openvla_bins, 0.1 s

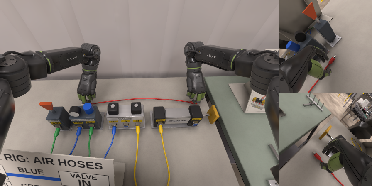R 266 15 675, 3 60 80, 16 79 -59, 29, tips 15 25 124, 24 69 126, 6 69 125, -10 40 66, -21 39 60. L -247 18 679, -2 55 84, 25 -81 54, 29, tips 15 -25 124, 23 -69 125, 7 -69 125, -9 -41 66, -21 -39 60. Base. Camera 602, 0 -61 -80

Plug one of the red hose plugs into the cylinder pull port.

132 130 128 125 135 140 79 128 128 128 128 128 128 128 128 128 128 128 128 128 128 128 124 130 128 126 122 117 78 128 128 128 128 128 128 128 128 128 128 128 128 128 128 128 128 128 128
